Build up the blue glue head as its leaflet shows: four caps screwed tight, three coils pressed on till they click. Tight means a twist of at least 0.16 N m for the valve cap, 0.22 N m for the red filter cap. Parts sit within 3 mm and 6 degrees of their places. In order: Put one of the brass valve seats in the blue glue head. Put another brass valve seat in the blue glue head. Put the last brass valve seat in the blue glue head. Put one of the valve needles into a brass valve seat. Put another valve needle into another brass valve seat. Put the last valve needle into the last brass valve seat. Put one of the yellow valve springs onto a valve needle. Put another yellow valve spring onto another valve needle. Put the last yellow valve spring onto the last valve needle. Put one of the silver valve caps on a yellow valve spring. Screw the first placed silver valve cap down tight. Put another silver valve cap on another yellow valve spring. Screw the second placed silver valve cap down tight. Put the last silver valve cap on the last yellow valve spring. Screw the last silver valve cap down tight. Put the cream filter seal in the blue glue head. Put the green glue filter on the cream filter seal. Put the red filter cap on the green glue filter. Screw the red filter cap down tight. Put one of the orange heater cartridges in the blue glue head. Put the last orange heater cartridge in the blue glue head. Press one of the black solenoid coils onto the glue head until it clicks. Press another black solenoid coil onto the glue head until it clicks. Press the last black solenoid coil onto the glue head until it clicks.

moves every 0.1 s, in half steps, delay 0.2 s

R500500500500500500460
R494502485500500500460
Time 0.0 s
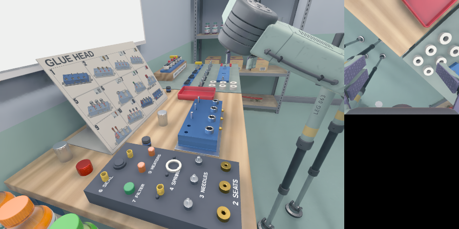C529 R575545432500600500457500590120e543505350

R486504464500498500460
R477506439500496500460
R470508418500494500460
R465508409500494500460
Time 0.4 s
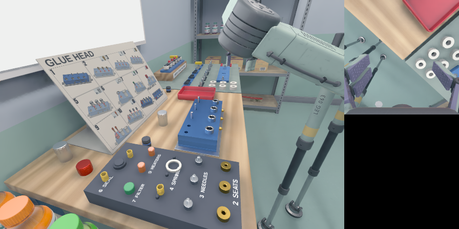C529 R572546424500600500455500589102e542506342

R461508407498494500460
R461508407498494500460
R461508405498494500460e515518395
R461510405498494500500e534496389
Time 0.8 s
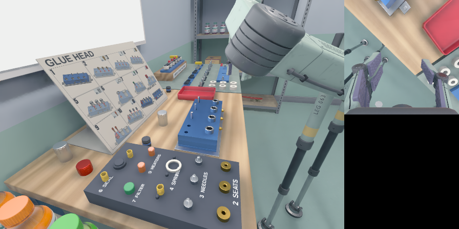C529 R564548404500600501451499587065e541512320

R462510403498494500500e540502390
R462512399498494500500e550504389
R462514401498494498500e557504396
R462512401498494500500e560510403
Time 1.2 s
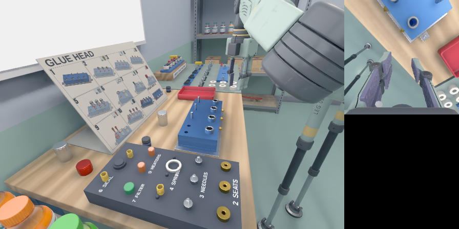C529 R556550383500600501447499585035e550513295

R462510403498494500500e569500412
R462508403498494500500e575498419
R463506407500494500500e577492431
R461506407500494500500e572502438
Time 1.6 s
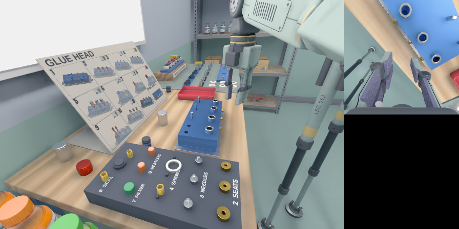C529 R547553361500600500443500582035e565514275

R461506407498494500500e573496447
R463508407498494502500e570494458
R462510403498494502500e561508461
R462510403500494500500e553516466
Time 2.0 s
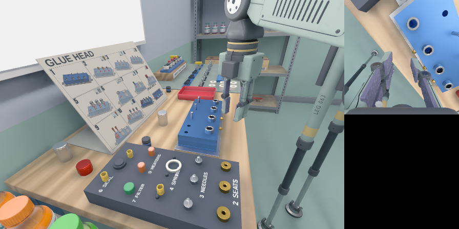C529 R539554340500600500440500580035e581513262

R462512403498492500500e558494475
R465512411e549492482
R469514424498496502500e530510486
R473518440500496502500e518518488
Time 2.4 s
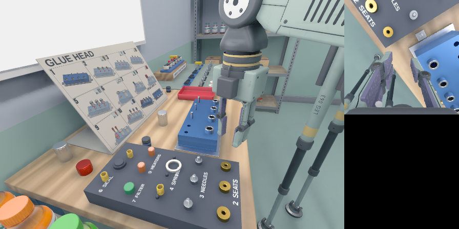C529 R531557319500600500436500577035e593515256

R484520466
R492516485498498500500
R497510494
hold
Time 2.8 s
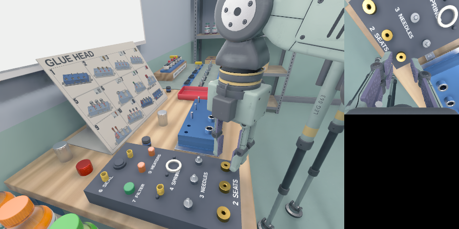C529 R527561310500600500434500575035e596518254

R500500502
hold
hold
R500502500
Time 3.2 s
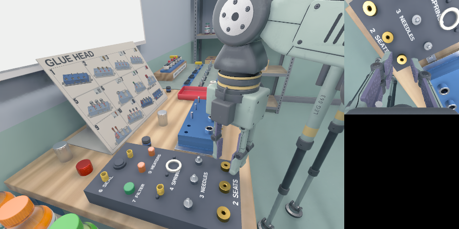C529 R527561310500600500434500575035e595518254

R498514500
R498526502
R498522502
R500510500
hold
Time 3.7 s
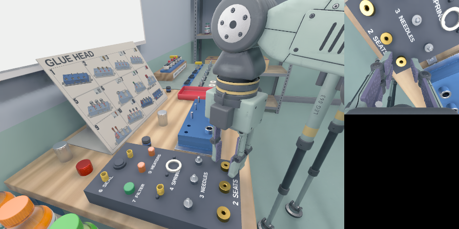C529 R526565310500600500434500575035e595520254

hold
R500500500500500500476
hold
hold
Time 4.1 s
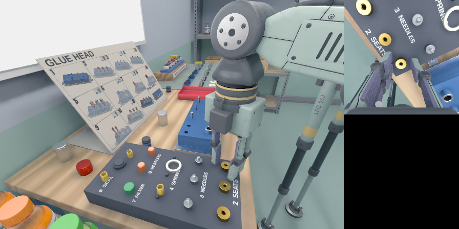C529 R526566310500600500434500575035e595520254

hold
hold
hold
hold
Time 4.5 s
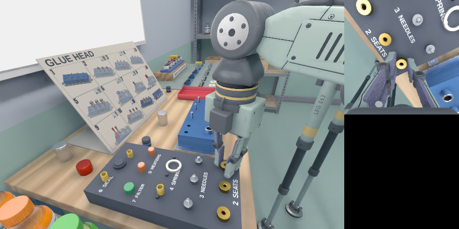C529 R526566310500600500434500575019e595520254

hold
R500476500
R502452502
R502432514e494462513
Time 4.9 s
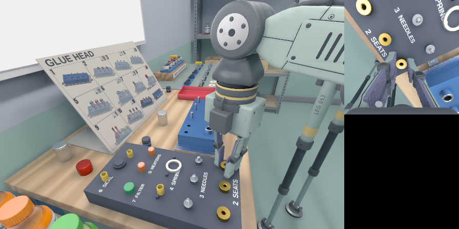C529 R526565310500600500434500575019e595520254

R504426533e485454520
R508448563e473460525
R515476591e462466530
R519492607e453470535
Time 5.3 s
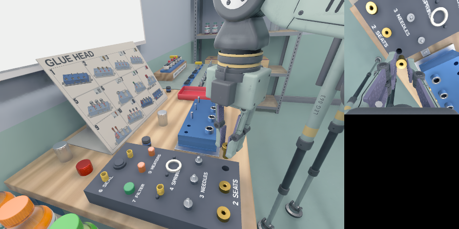C529 R527551315500600500434500575019e592511258

R521496609e449470540
R521498607502500500500e448472544
R519500607e444478547
R517500605e429500552
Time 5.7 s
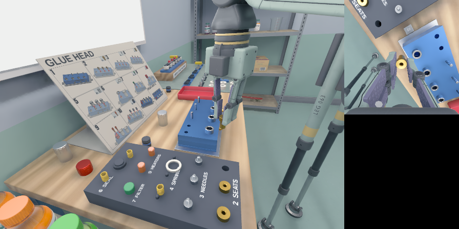C529 R531548338500600499434501575019e581504267

R517500605e428502558
R517502607e425506565
R518502603e429510570
R517504593e443502570
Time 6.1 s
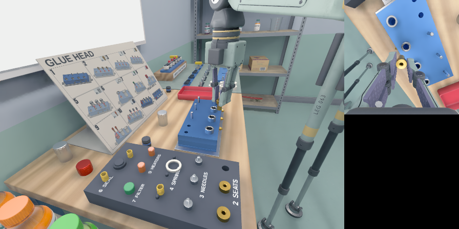C529 R535549361500600499434500575019e565503281

R514506580
R509510558e464510544
R504516535e466530528
R502514516e480526512
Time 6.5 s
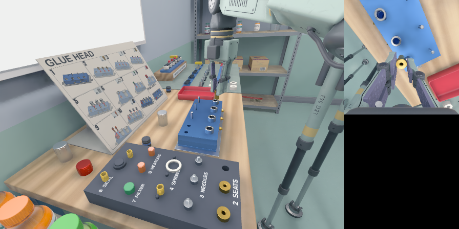C529 R539550381500600499434500575019e554504294

hold
R500500500
hold
hold
